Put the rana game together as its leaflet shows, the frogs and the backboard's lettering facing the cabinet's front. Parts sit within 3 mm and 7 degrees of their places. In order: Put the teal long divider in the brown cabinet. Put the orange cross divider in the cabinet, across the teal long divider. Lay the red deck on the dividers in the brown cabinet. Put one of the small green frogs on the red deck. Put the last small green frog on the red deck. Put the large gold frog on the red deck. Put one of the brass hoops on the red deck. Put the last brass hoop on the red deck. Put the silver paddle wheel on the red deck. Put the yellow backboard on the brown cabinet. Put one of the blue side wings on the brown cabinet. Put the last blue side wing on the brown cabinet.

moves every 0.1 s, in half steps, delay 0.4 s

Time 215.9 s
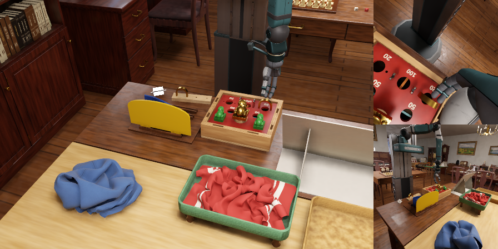C538 R566704557471579445540562568052t515514624i521580626m504580625e569559576

R493498503500516500500t500497500i500502500m500503500
R483498507500536500500
R472498511501560497500m500502500
R465498514501576497500
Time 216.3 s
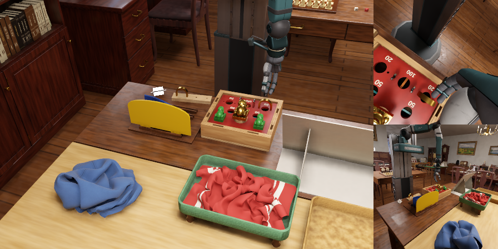C538 R566701558471579446540562568052t515514624i521580626m504580625e569554577

R457496517501586497500
R454496519501592497500
R453496517501596497500
R452496515501598497500
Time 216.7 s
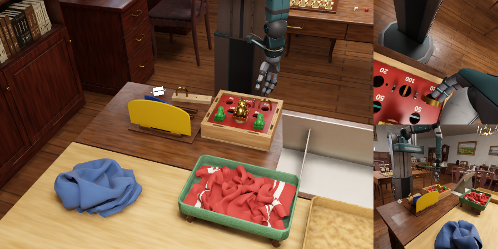C538 R562701560456579457559561553057t515511624i521582626m504583625e567554577

R450498514501600497500
R447500513501600497500
R448500515501602497500
R449500518501604497500
